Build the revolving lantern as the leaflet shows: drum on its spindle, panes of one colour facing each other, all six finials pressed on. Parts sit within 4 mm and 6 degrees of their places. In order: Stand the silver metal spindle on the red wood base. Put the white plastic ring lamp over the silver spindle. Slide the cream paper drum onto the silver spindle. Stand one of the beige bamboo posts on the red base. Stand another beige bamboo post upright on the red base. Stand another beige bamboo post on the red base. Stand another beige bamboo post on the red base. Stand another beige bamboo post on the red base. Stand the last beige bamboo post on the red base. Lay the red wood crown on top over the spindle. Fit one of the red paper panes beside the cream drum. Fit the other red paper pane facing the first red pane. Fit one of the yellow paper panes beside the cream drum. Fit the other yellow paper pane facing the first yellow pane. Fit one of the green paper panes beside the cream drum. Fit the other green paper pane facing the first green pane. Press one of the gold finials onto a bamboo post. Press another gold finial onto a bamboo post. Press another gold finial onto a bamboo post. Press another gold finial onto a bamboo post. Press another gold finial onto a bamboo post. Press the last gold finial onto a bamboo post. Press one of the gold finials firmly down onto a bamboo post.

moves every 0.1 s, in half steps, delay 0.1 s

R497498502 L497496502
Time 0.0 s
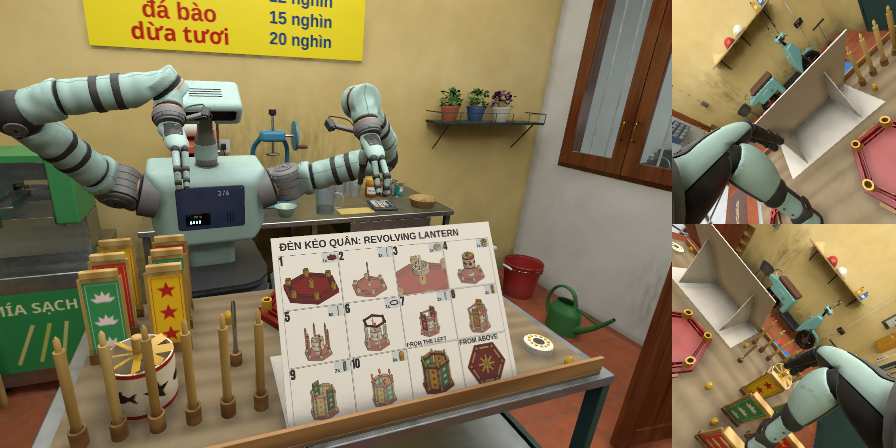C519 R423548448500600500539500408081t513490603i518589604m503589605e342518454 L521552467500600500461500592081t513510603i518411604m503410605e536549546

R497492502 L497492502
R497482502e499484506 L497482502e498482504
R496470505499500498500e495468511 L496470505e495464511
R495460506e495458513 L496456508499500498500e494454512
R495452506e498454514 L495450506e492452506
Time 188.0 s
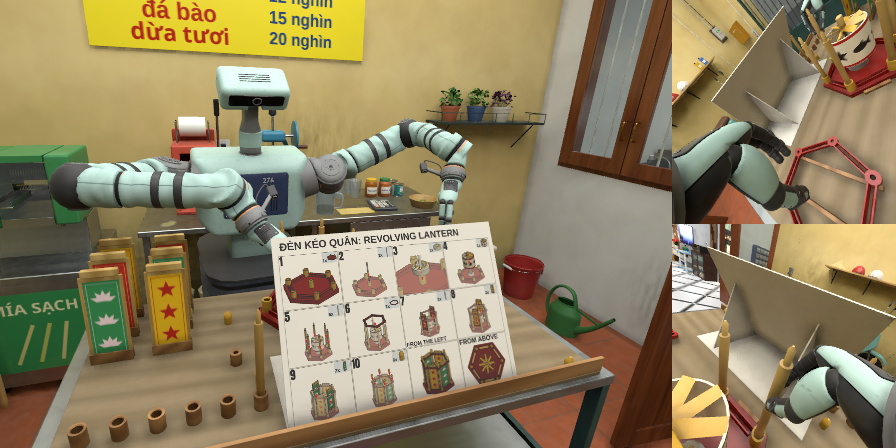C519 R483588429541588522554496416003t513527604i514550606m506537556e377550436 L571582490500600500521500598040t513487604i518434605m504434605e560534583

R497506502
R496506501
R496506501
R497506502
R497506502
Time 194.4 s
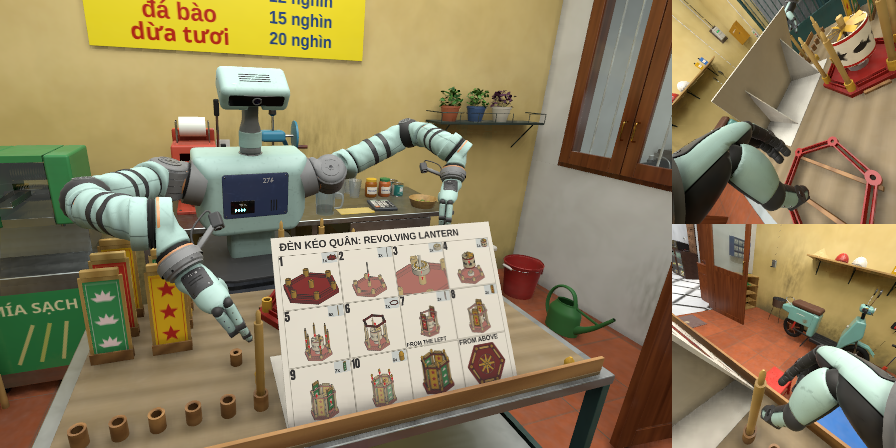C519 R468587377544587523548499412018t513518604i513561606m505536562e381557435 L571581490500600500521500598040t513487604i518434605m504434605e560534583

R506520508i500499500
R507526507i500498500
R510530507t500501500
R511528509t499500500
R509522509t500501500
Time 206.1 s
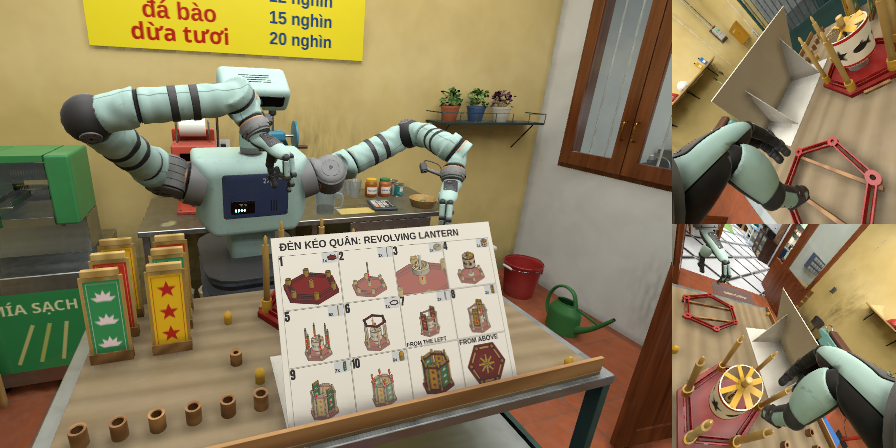C519 R472552460505600506580500439018t513519604i513561605m505537562e380519448 L571582490500600500521500598040t513487604i518434605m504434605e560534583

B500510500
B500524500
B500535501
B500538501
B500532500
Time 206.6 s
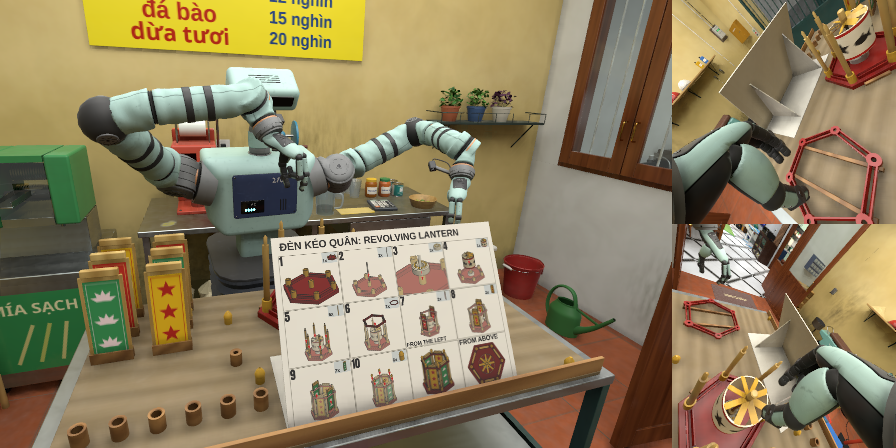C519 R485552465505600506580500440018t513519604i513561605m505537562e393519453 L584582496500600500521500598040t513487604i518434605m504434605e572534588

R496498501 B500517500
hold
hold
hold
hold
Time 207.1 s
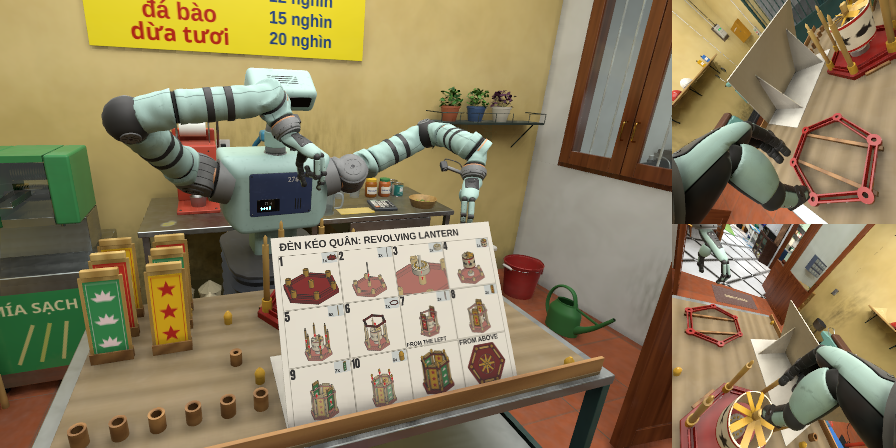C519 R486552465506600507579499439018t513519604i513561605m505537562e395520454 L585580496501600500521500598040t513487604i518434605m504434605e576534590

hold
hold
hold
hold
hold
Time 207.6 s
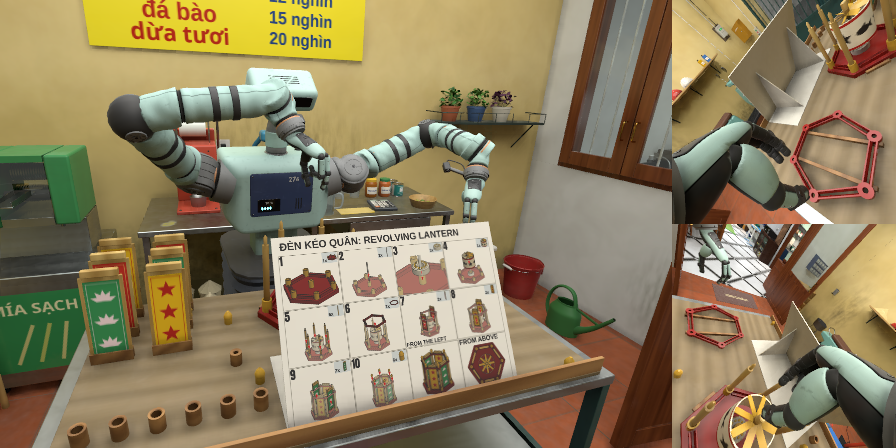C519 R489552467505600506580500439018t513519604i513561605m505537562e397519454 L588582498499600500521500598040t513487604i518434605m504434605e576534590

hold
R501488504e504492502 L500490503e502496499
R502474506e502476506 L502474506e503484500
R499458506e497460510 L499458506e505474504
R496448505e496452512 L496448505e508472501
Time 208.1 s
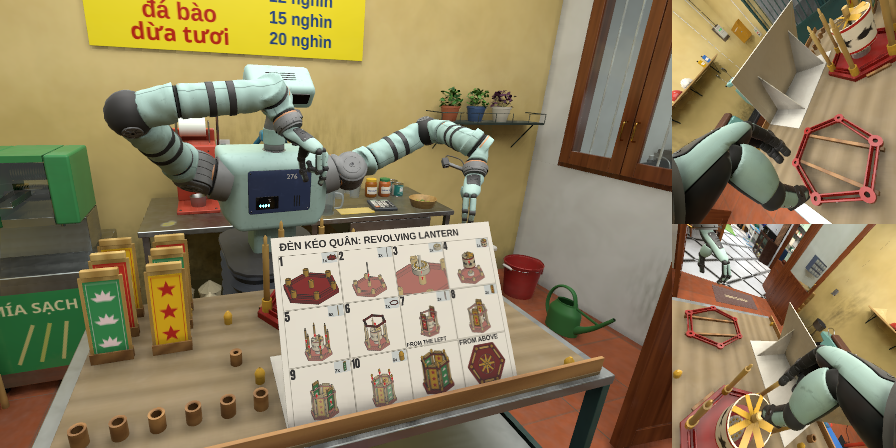C519 R489545467505600506580500439018t513519604i513561605m505537562e396514456 L588575498499600500521500598040t513487604i518434605m504434605e576531591

R492444503499500498500e498452511 L495442503499500498500e507474500
R494452499e499458508 L494450499e509476499
R498458497500500500500e500458507 L496456498500500500500e509478496
R500462497e500460507 L500460497e509480496
R499468498e500466503 L500470500e508480497
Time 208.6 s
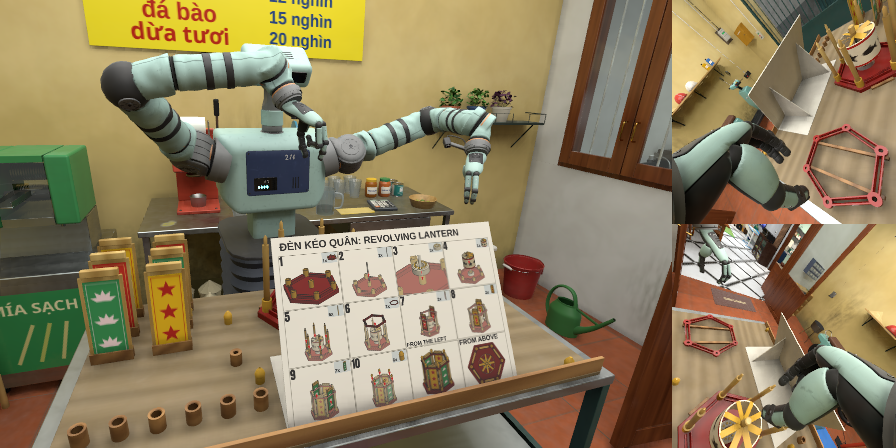C519 R489533467505600506580499440018t513519604i513561605m505537562e396501459 L588562497500600500521500598040t513487604i518434605m504434605e578523591

Re500478500 L498484501e506486498
R496496501
L496498501500500500500
hold
hold
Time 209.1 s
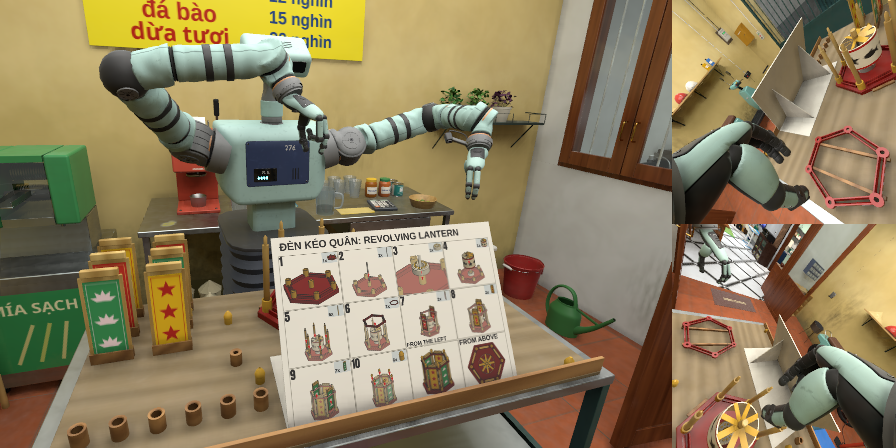C519 R489532466506600506580499440018t513519604i513561605m505537562e395499459 L588562497499600500521500598040t513487604i518434605m504434605e579522590

hold
Rt500498501i500502501m500500502
Rt500491501i501510501m499502513
Rt500481501i501520501m498517533
Rt500475498i503521499m497537539
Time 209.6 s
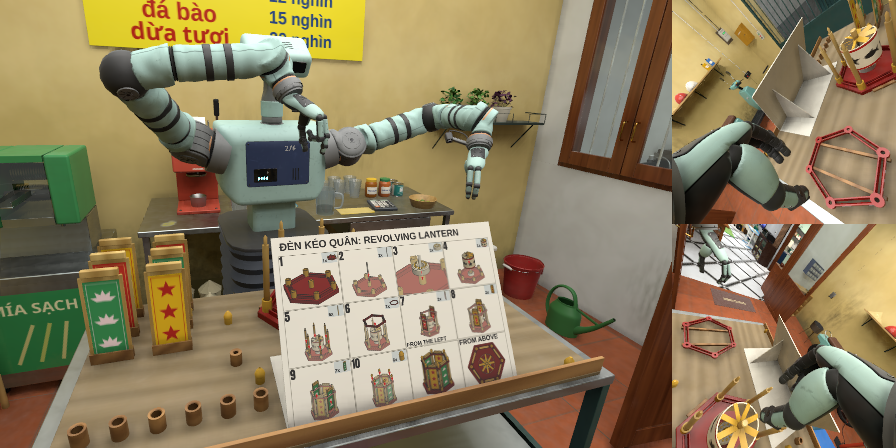C519 R489532467506600506580499440040t513506606i513576607m504542586e395499459 L588562497500600500521500598040t513487604i518434605m504434605e579521591

Rt500479498i503516498m499545529
Ri504509498m500537512
Ri503507498m501522501
Rm500511499
hold
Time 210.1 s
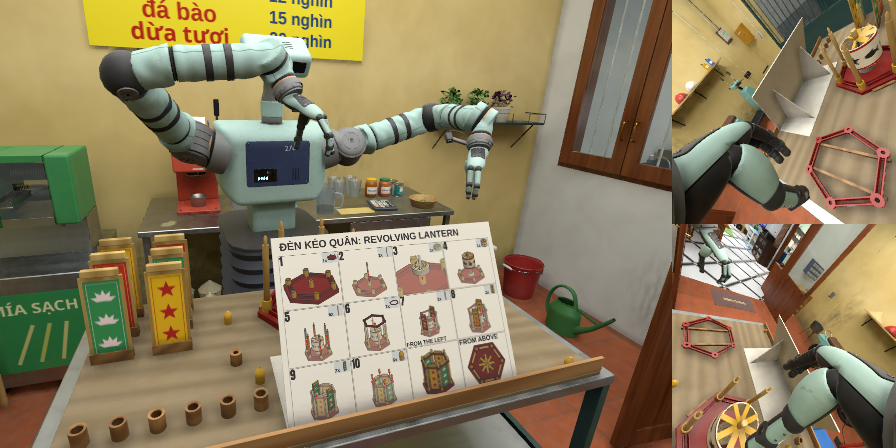C519 R489532467506600506580499440081t513490603i518588605m503589605e395499459 L588562497500600500521500598040t513487604i518434605m504434605e579521591

Rm500502500
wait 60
R510502503498498501500t500501500i500501500m500499500 L498502501500502500500
R523508508497494502500t500503501i500498501m500496500 L497508500500504500500t500499500i500501500
R538514512497490502500 L499512498500508500500m500501500
R548520515494488502500t500505501 L500516500500512500500m500500501
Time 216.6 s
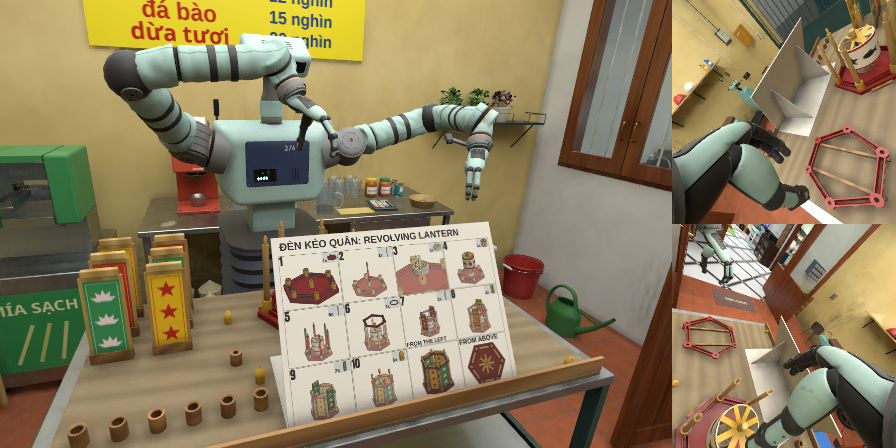C519 R492534468504600505581499442081t513491604i518587605m503587605e401499458 L588563497499600500523500597040t513487604i518435605m504434605e579523590

R556526517490486503500t500503501i500498500 L500524500500514500500m500501500
R561532520489484505500t500507501i500498500m500498500 L503528500500516500500
R565532523489482505500t500502500i500501500m500497500 L503530500499518498500
R568534523490482503500t500504500i500497499m500495500 L502530499499518498500
R569534522490482503500t500502499i500494499m500495500 L503530498502516499500t500496500i500503500m500501500
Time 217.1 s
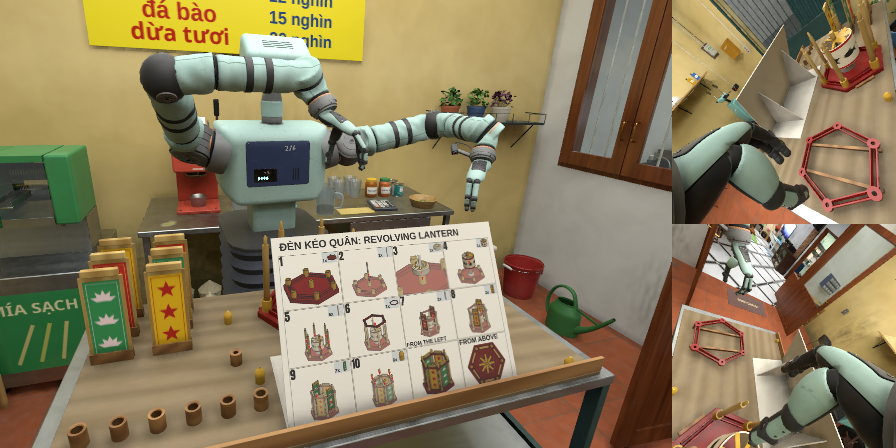C519 R510542473499600496589499455073t513498605i518582606m504584605e420500460 L589571497500600500538501593039t513486604i518435605m504435605e582529587

R570536519488482504500t500506500i500493499m500493500 L503530498502516499500t500499500i500501500
R572534518488480504500t500504500i500493499 L503528498500518500500t500496500i500503500m500502500
R570534519490482503500t500505500i500497500m500493500 L504528499500518500500t499500500i500501500
R565538523490484503500t500504500i500496500 L503528498499516498500i501500500
R559544524491486501500t500506500i500495500m500495500 L502528496499516498500t500501500i500501500
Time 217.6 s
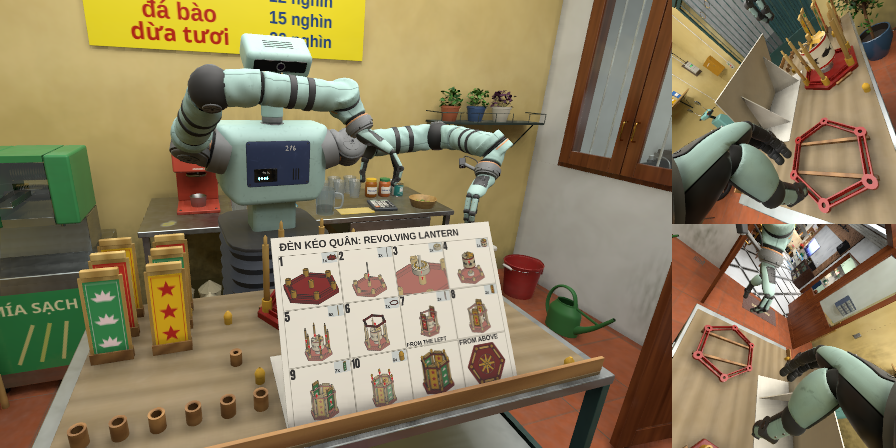C519 R530553478496599486596500471058t513504605i517573605m504575605e441505467 L591581496499600500553500585034t513484604i518438605m504437605e584538583

R557548521493488500500t500504500m500495500 L502530499500516500500i500499500
R553552516494490499500t500504500i500495500m500495500 L500530500500516500500i499500500
R545560512497494500500t500504500i500496500m500495500 L500532500499512498500t500499500
R541566510t500504500i500495500m500495500 L498534501499510498500t500501500
R539570509t500504500m500495500 L500536503502506499500t500496500i500503500m500501500
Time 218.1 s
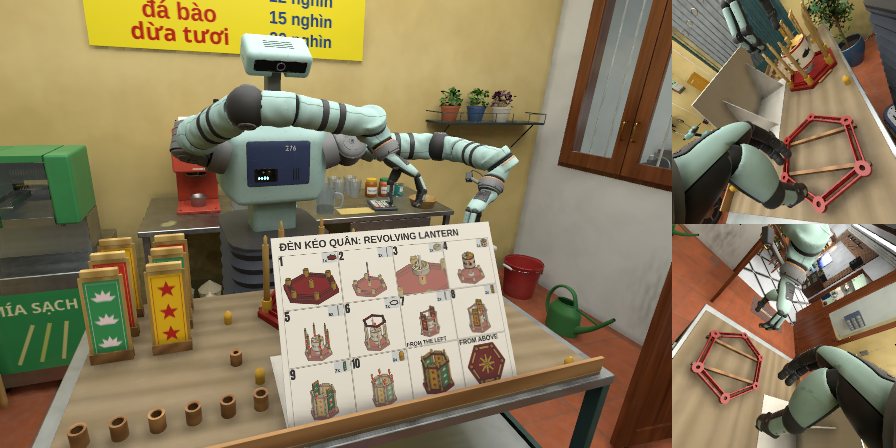C519 R545569483495598481598501480044t513510605i517566605m504568605e455516473 L592590495500600500564500577034t513484604i517438605m504437605e585545579

R534572510t500504500i500497500m500495500 L500538503502504499500t500499500i500501500
R527574510499500498500t500504500m500497500e534562517 L498540501t500496500i500503500m500501500
R523576511t500501500i500498500m500499500 L497542502t500501500i500499500
R514580510t500506499i500495499m500498499 L496536501
R505580507t500501500i500499500m499500500 L497530500t500501500
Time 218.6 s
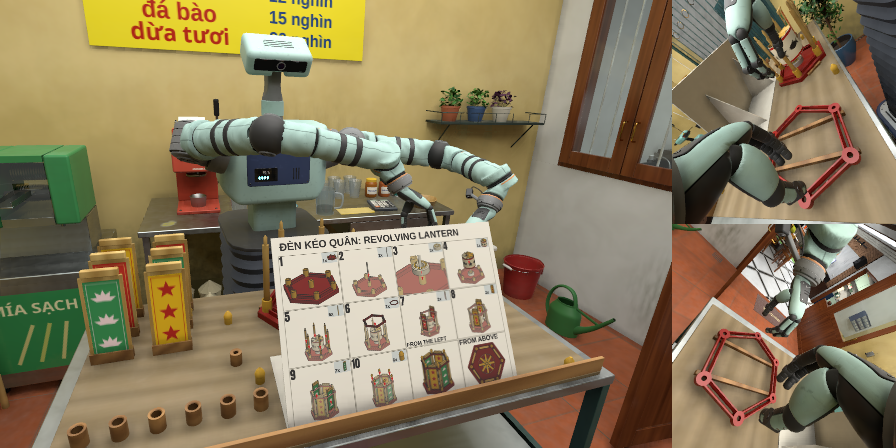C519 R555593486495598480598501480034t513515605i517561605m504562605e464532479 L593603495500600500566500575031t513483604i517439605m504438605e585552578

R499568498t500505500i500497500m500498500 L496522501
R497554495t500500501i500502500m500500501 L495514503
R494540499t500501500 L497506502
R494526502t500499500
R495512503 L497496502
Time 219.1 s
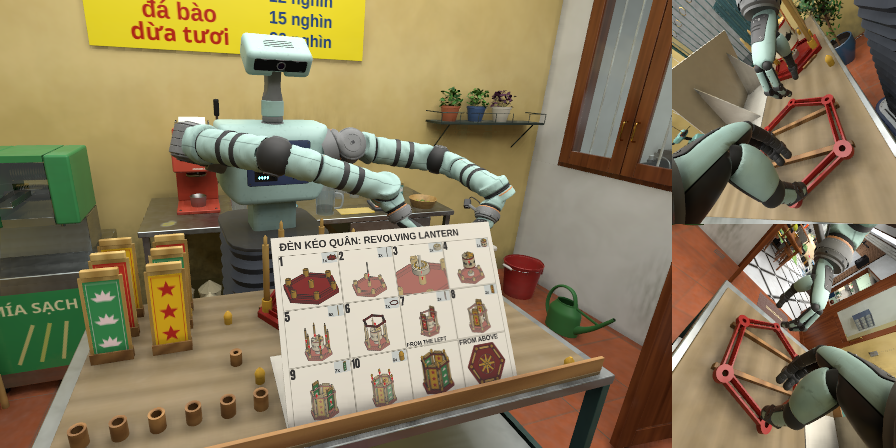C519 R555608485496598480598500480031t513518605i517561605m503562606e465541480 L593608495500600500566500575032t513483604i517438605m504438605e585554578

hold
hold
hold
R496498501 L496498501i500501500
R496504498 L496504501
R496508498 L498506501
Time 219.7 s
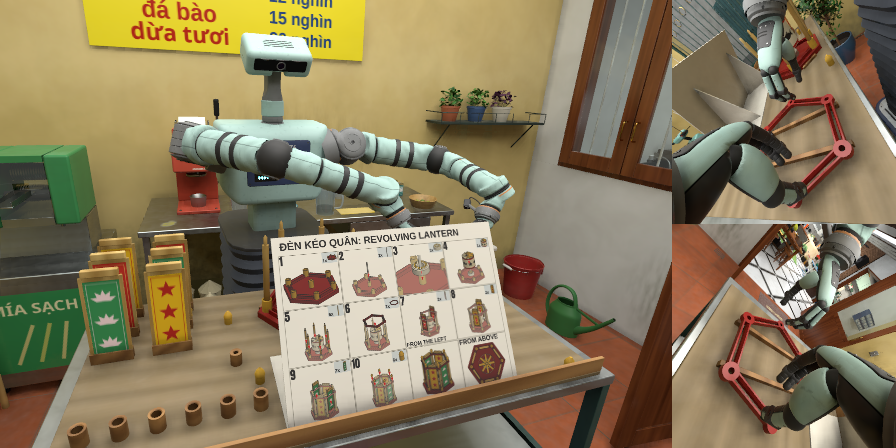C519 R555609485496598480598500480032t513517605i517562605m503562606e465542480 L592608495500600500566500575032t513483604i517439605m504438605e585554578

R496508501t500501500i500499501m500499500 L498506501t500499500
R497506502 L497508502t500495500i500503500m500501500
R497506502i500499500 L497508502t500499500i500501500m500500501
R496508501 L497508500m500501500
R496508501 L497508500i500499500
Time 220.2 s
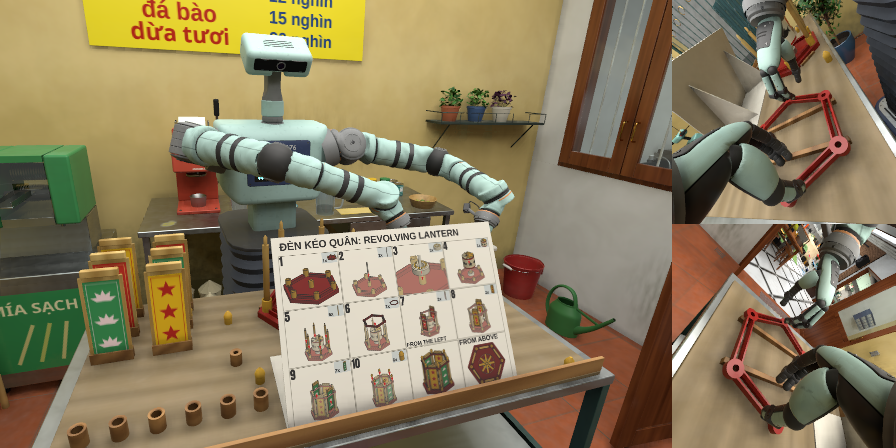C519 R555612485496598480598500480030t513518605i517560605m503561606e465544480 L593612495500600500566500575029t513481604i517441605m504439606e584556577

R496508501 L497508500
R497506500t500501500m500499500 L496508501
R498506501 L496506501m500501500
R497508502 L498506501
R494508502 L498508501
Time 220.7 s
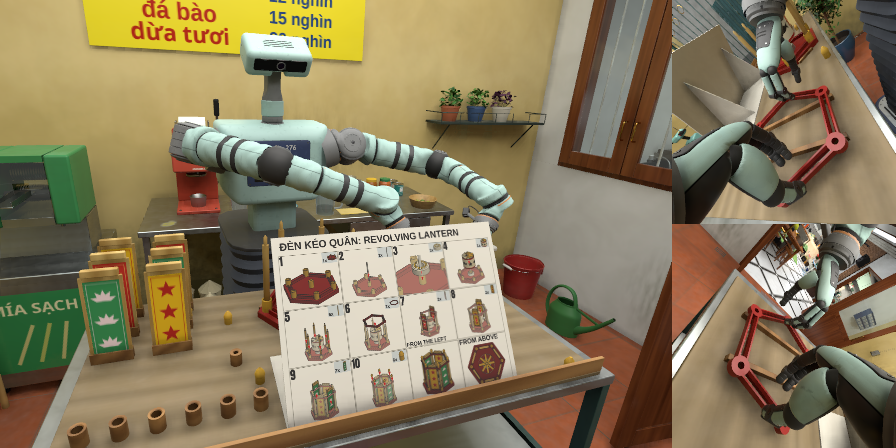C519 R555615485496598480598500480029t513519605i517561605m504560606e466546481 L593615495500600500566500575029t513482604i517440605m504440605e584558577

R496508501 L498508501
R497508502 L497508500
R497508502 L496508501
R497508500i500499500 L497506502i500501500e499502496
R497506500 L498506501t500499500
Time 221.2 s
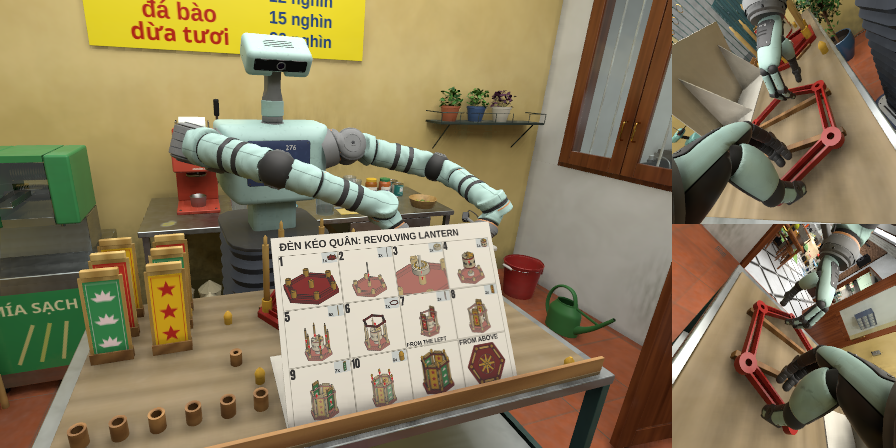C519 R555618485496598480598500480029t513519605i517560605m504560605e466548482 L593618495500600500566500575029t513482604i517440605m504440605e584560576

R496506501 L498506501
R496508501 L498506501
L497502500
hold
R496498501
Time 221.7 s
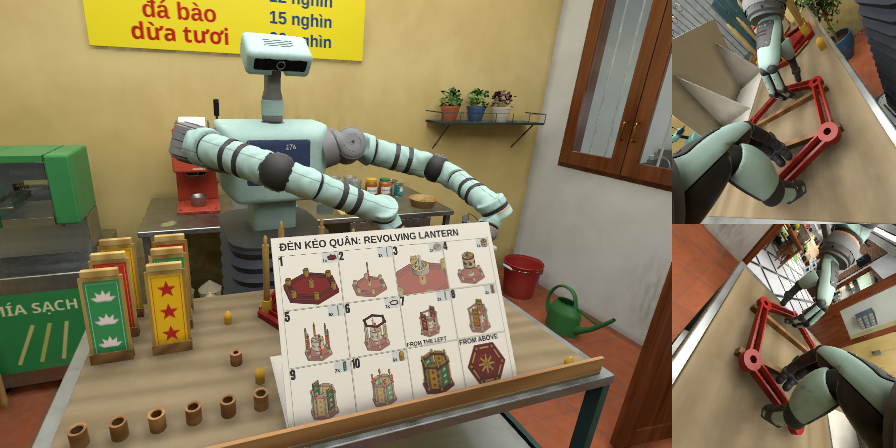C519 R555620485496598480598500480029t513519605i517560605m504560605e466549482 L593620494500600500566500575028t513481604i517441605m504440605e584561576

Re499510498 L497496502
hold
hold
R498494501
hold
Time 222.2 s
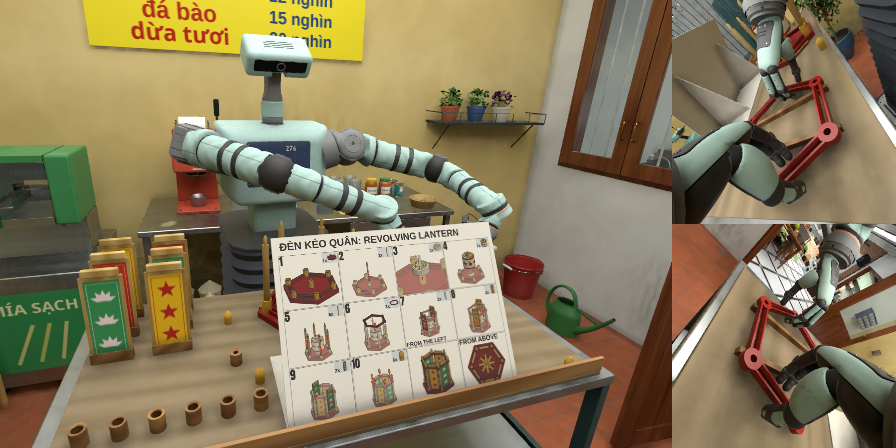C519 R555620485496598480598500480029t513519605i517560605m504560605e466550482 L593620495500600500566500575028t513481604i517441605m504440605e584561576

Rt500504500i500497500m500496500 Lt500497500i500504500m500503500
Rt500510500i500491500m500490500 Lt500491500i500510500m500509500
Ri500490500 Lt500489500i500511500m500512500
Rt500505499i500497499m500498499 Lt500497499i500502499m500501499
Rt500502500i500498500m500499500 Lt500495498i500503498m500500499
Rt500503499i500498499m500497499 Lt501492497i500505498m500500499
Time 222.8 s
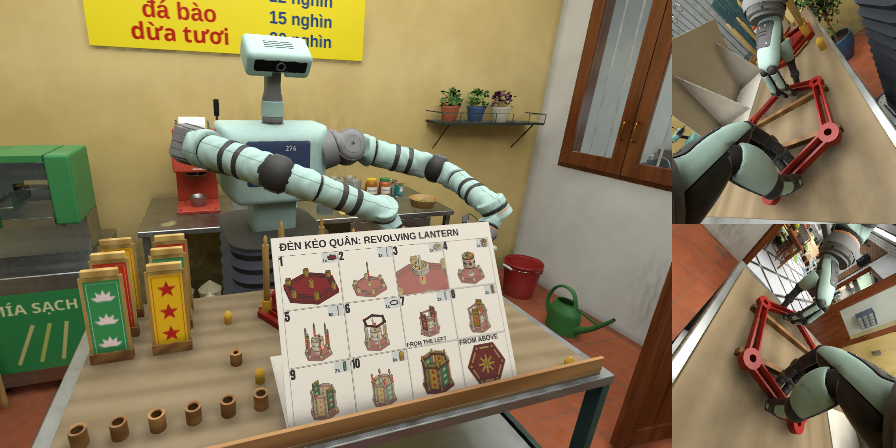C519 R555620485496598480598500480013t513527605i517552605m503553605e466550482 L593620495500600500566500575014t513474604i517448605m504447605e584561576

Rt500507498i500494499m500495499
Rt501511496i500493498m500495498
Ri500493498 Lt501493498i500507498m500503499
hold
Lt501492498
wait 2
R496486501 L497488502
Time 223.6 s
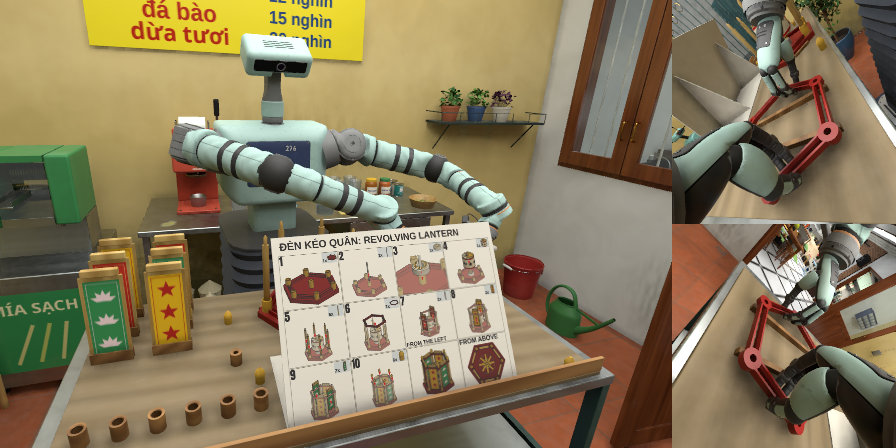C519 R555620485496598480598500480011t513528604i518551605m503551605e466550482 L593620495500600500566500575011t513472604i518449605m504448604e584561576

R496476501 L496478501
R496466501 L496466501
R496456501 L496456501
R496444501 L497446500
R496436501 L498438497
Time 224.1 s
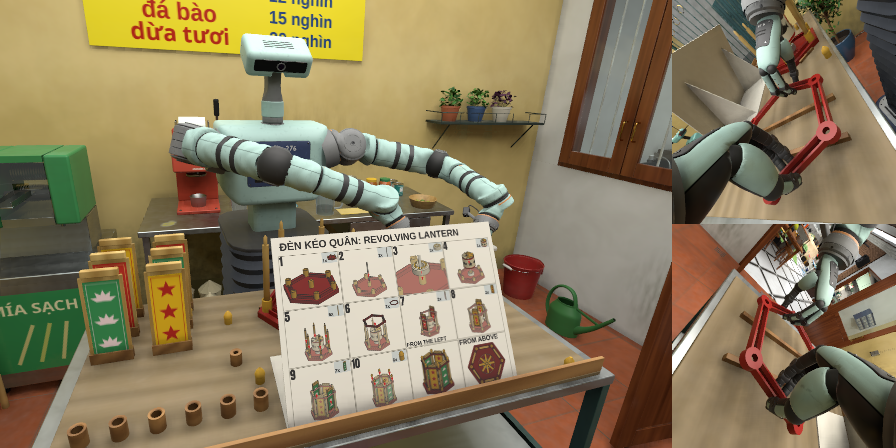C519 R555610484496598480598500480011t513528604i518550605m503551605e465543480 L593611494500600500566500575011t513472604i518449605m504448604e584556577

R490436500 L494434495
R487438495 L488436496
R483438493 L482438498
R478438493 L474438499
R475438496 L472434498
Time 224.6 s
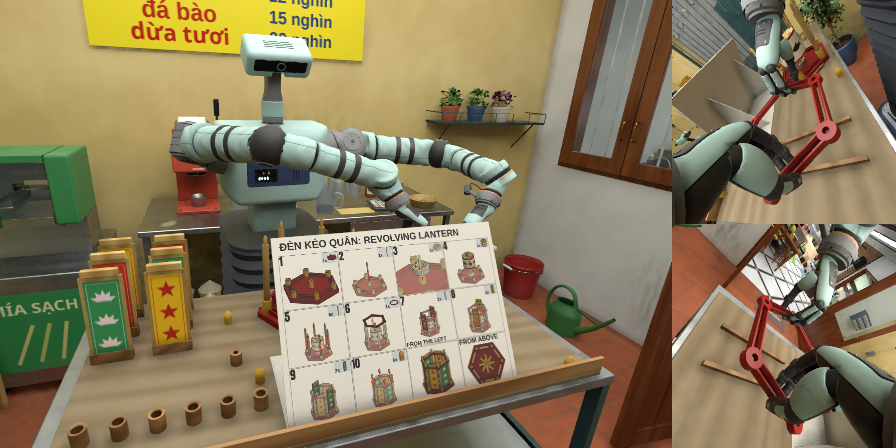C519 R552594483496598480598500480011t513528604i518550605m503551605e461531475 L589594493501600500566499575011t513472604i518449605m504448604e585547578

R475440496e481468484 L470434499e500466503
R474440499 L469436498
R473440497 L470438496
R472440495 L472440498
R472440495 L476442497
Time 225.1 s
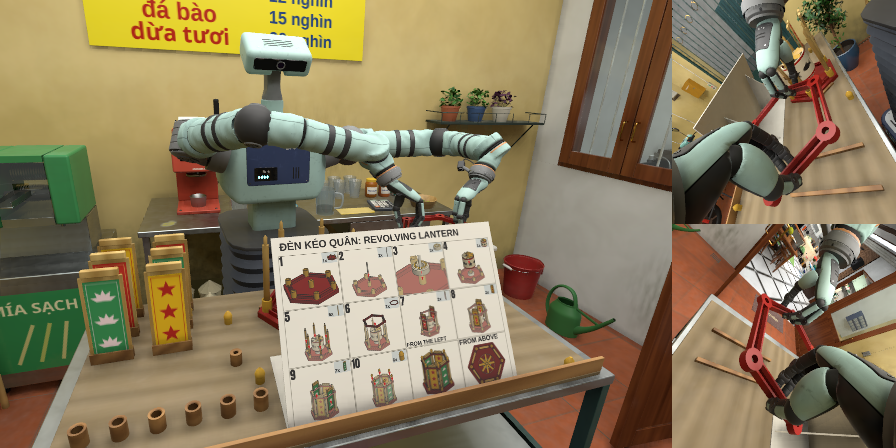C519 R544576481496598480598500480011t513527604i518550605m503551605e454520471 L582575492501600500566499575011t513473604i518450605m504449604e585539578

R475444496 L478448496498502501500
R479454498 L482456496
R483466497 L486466498
R487476499 L490476500
R493486500 L494486502
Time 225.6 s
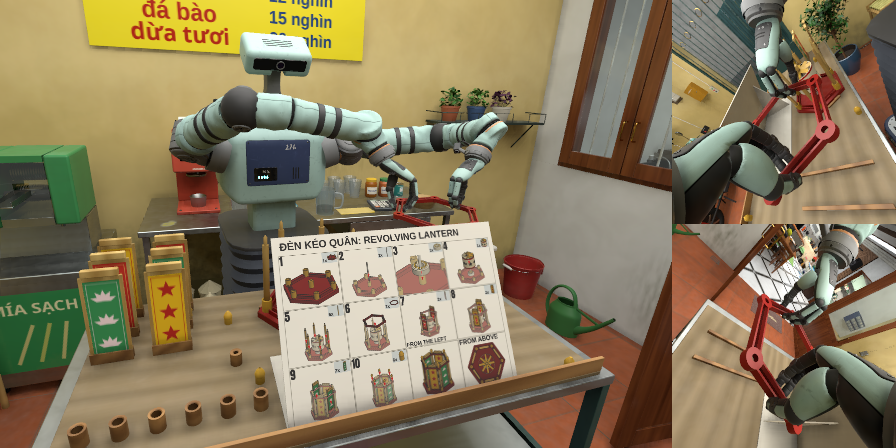C519 R540567480496598480598500480011t513528604i518550605m503551605e449513469 L578567491500600500567500574011t513472604i518449605m504448604e585536577

hold
R497496502
hold
R494496502 L496496501
R486496498497500500500 L486498498
R477496495 L475498496497500500500
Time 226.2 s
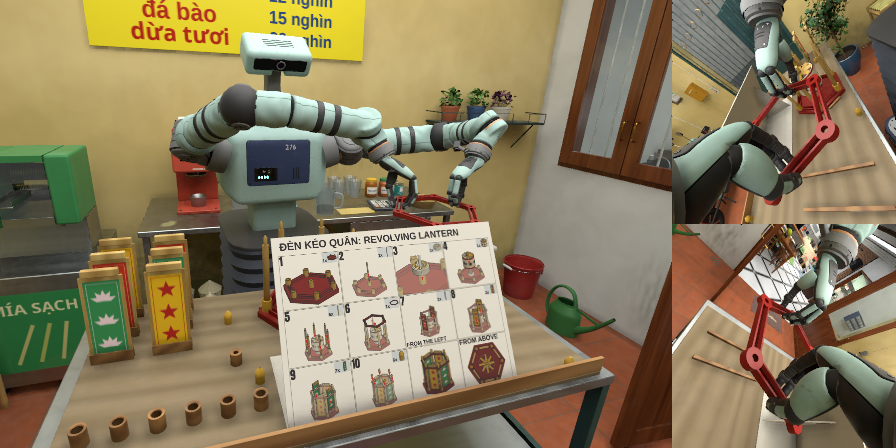C519 R540566480496598480598500480011t513528604i518550605m503551605e448512469 L578566490500600500567500574011t513472604i518449605m504448604e585536576

R465496493496500498500 L464494491496500498500
R454496491495502496500 L454492486493502497500
R442494484493502497500 L441494483493502497500
R431494483493502497500e447490474 L433496481493502497500
R430496484494502499500 L428496482494502499500
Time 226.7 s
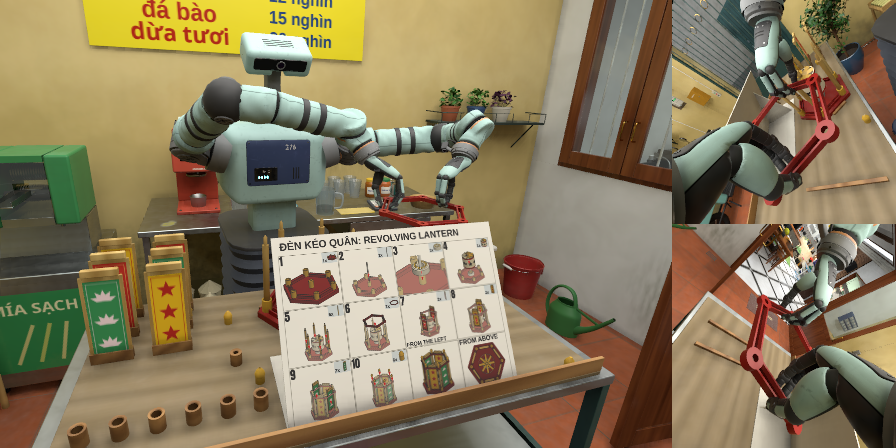C519 R528566476498597475598496479011t513527604i518550605m503551605e437508462 L566566486502600495567502574011t513472604i518449605m504448604e585537574

R431498483 L428498482496500501500t500492498m500503499
R434498483498500501500 L431496483
R434500486 L430496484
R431498485t502509498i499493498 L430494484
R430496484500500500500 L428494482
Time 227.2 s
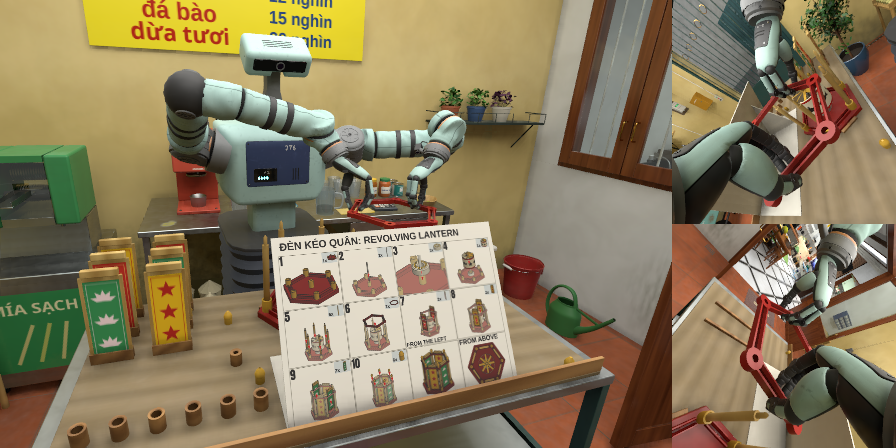C519 R508566470499596473598495479011t513527604i518550605m503551605e420506457 L546566480502600493567504574011t512473604i518450605m503449604e586540565

R428496482 L427496480
R428496482t502511497i500494498 L426498482
R428498482 L427498483
R430500484 L426498486t502490497i499504499
R430500484 L428496488
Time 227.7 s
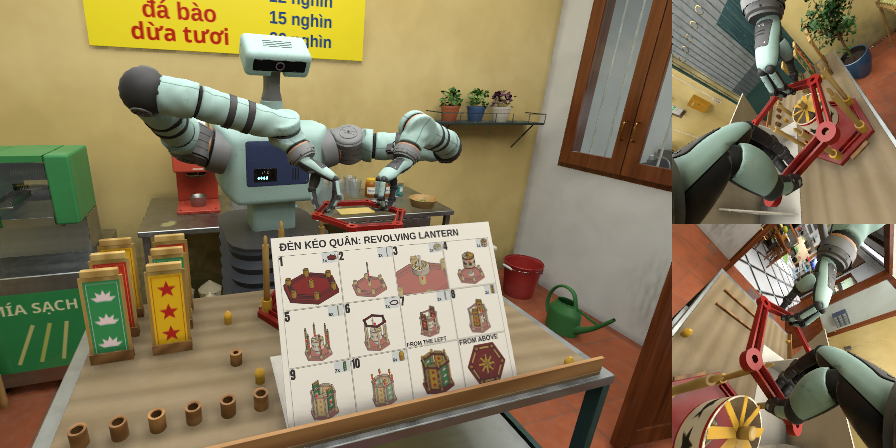C519 R489566464499596472598495479011t513526604i518549605m503550605e400506454 L526566474503600493567503574011t512473604i518450605m503450604e584541550

R431498483 L428496488
R431498483 L429498486
R432502484 L434502486
R445508488 L446510487
R460516492 L463516489
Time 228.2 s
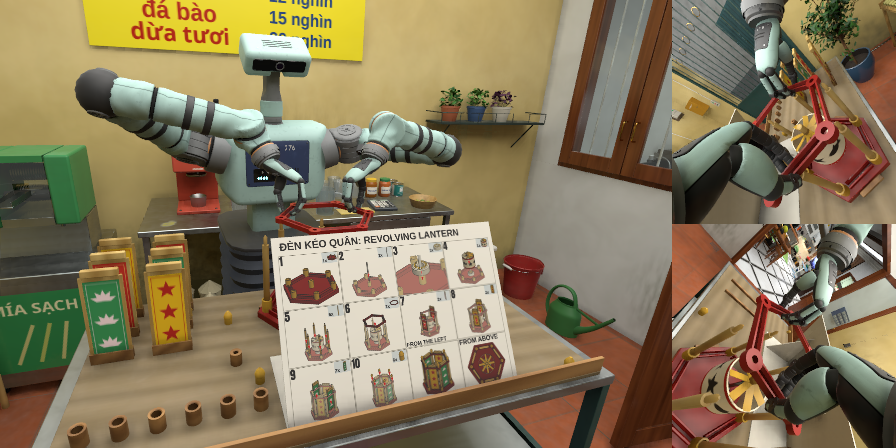C519 R471567459499596473598495479011t513526604i518549605m503550605e379508457 L508567469503600493568503574011t513473604i517450605m503449604e578542535

R476520497 L479518495
R487516499 L489518498
R496508501
R500502503 L500500503
L500498503499500498500
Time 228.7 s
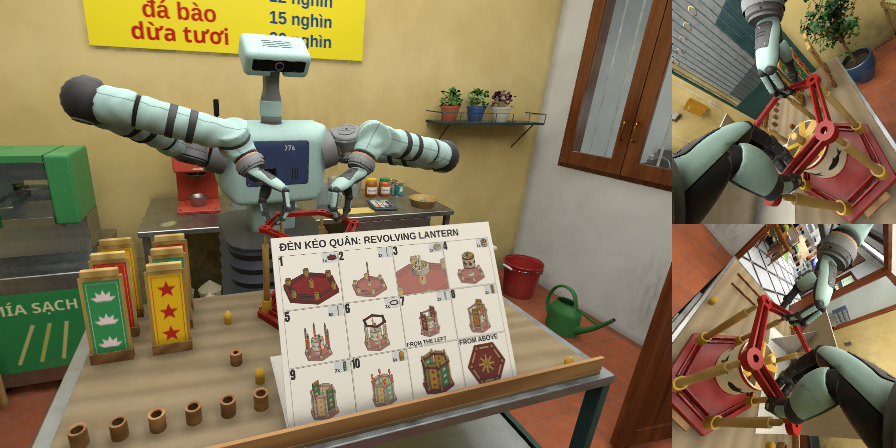C519 R468571458499596473598495479011t513527604i518549605m503550605e376511457 L505571468502600493568504574011t513473604i517450605m503449604e577544532

hold
hold
hold
R501496502 L501498502
R502496503
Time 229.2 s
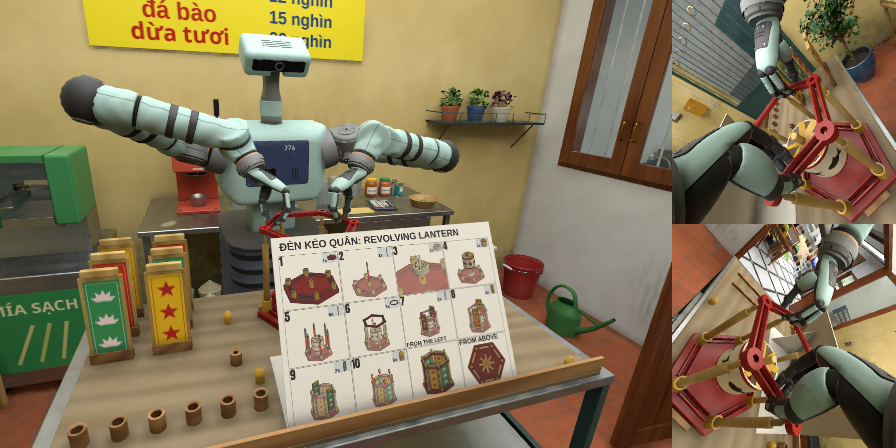C519 R468572458499596473598495479011t513527604i518549605m503550605e376511457 L505571468503600492568504574011t513473604i517450605m503449604e577544532

L502498503
hold
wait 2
R498498501 L497498502
R497500502496500498500 L496498505496500498500
R496502505495498496500 L495500506495498496500
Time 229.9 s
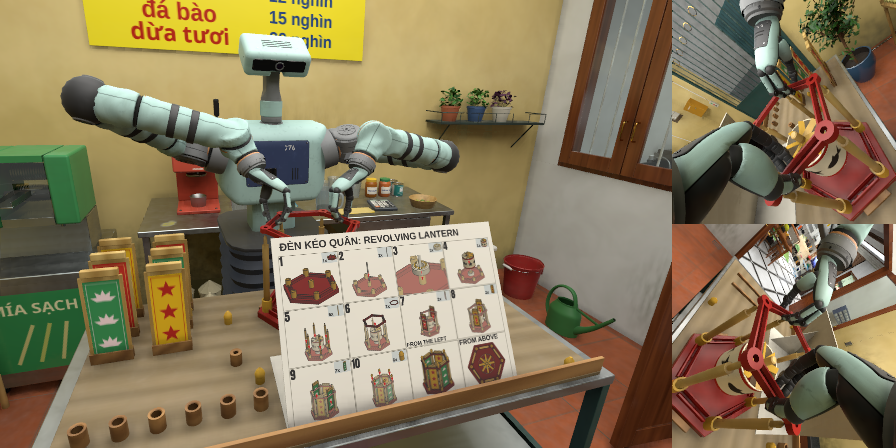C519 R468572458499596472598494479011t513527604i518550605m503550605e376511457 L506572468504600491568504574011t513473604i517449605m503449604e577544532

R496502505496498498500 L495500506496498498500
R495502503 L496500505
R497502502499500498500 L498500504
R498502501 L500500503
R498502501 L501502502
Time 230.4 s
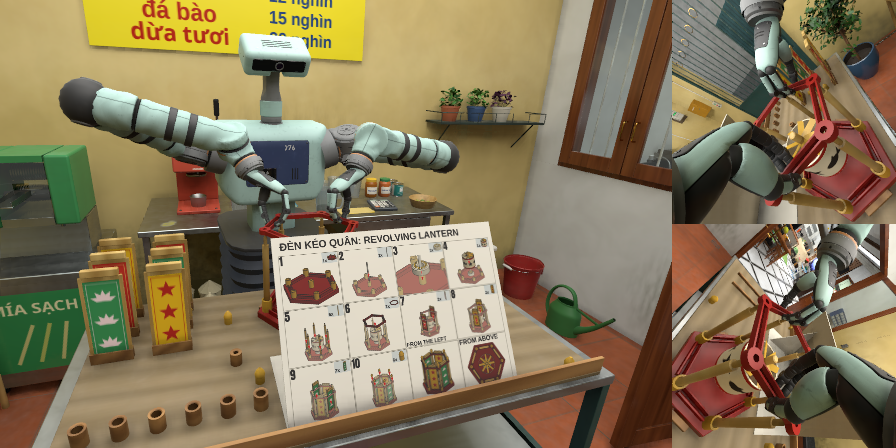C519 R467573459501595470598493480011t513527604i518550605m503550605e375512457 L505572469505599490567505574011t513472604i517449605m503449604e577545532

R498502501 L500502500
R500502503 L498500501
R500502503 L500500503
R500502503 L500502503
R500502503 L500502503
